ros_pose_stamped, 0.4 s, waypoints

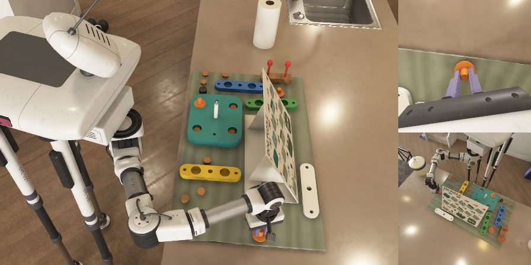R 754 -94 43, 0 0 -100, -82 -57 0, 19. Base. Camera 742 -720 1226, -20 62 -76, 95 32 1
pose: {position: {x: 0.7540, y: -0.0938, z: 0.0430}, orientation: {x: -0.885, y: 0.466, z: -0.002, w: 0.001}}
gripper: {position: 0.0188}
base: {forward: 0.0000, left: 0.0000, turn_left: 0.000}

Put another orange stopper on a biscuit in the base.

pose: {position: {x: 0.7378, y: -0.0902, z: 0.0936}, orientation: {x: -0.885, y: 0.466, z: -0.002, w: 0.001}}
gripper: {position: 0.0141}
